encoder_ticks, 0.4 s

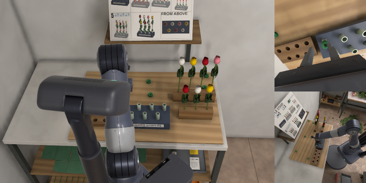R joints 38 37 91 0 51 7, 407 -272 935, 0 0 -100, -71 -71 0, 42. Torso joints 529. Base. Camera -423 293 2014, 54 -43 -72, -66 -75 -5
2480,2472,3089,2045,2630,2130,42,529,0,0,2048

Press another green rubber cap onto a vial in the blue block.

2395,2525,3001,2045,2664,2214,42,529,0,0,2048
